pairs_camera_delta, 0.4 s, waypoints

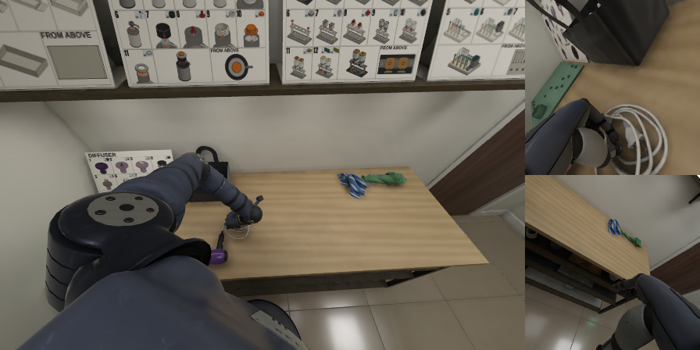R 543 492 319, 0 66 75, 13 -75 65, 96, tips 15 -12 123, 21 106 124, 4 106 125, -13 107 122, -28 104 102. L -130 252 884, -3 71 71, 91 32 -28, 0, tips 15 -38 124, 16 -56 125, 6 -44 74, -10 -40 66, -21 -39 60. Base. Head 37 49. Camera 846, 0 -66 -75

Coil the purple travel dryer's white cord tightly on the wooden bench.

R: position x=+0 y=+0 z=+0 thumb thumb_x=+0 thumb_y=+0 thumb_z=+0 | L: position x=+0 y=+6 z=-4 thumb thumb_x=+0 thumb_y=+0 thumb_z=+0 index index_x=+0 index_y=+0 index_z=+0 middle middle_x=+0 middle_y=+0 middle_z=+0 little little_x=+0 little_y=+0 little_z=+0 | base forward=+0 left=+0 turn_left=+0.0
